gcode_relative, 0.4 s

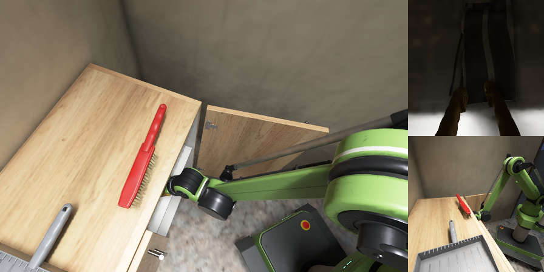R 651 514 481, 30 39 -87, 80 -60 0, 26. Camera 428 497 1384, 36 -26 -90, -43 -90 9

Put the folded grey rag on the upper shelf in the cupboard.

G91 G1 X0.7 Y-0.1 Z-2.2 A-0.2 B0.2 C1.0 S25.9
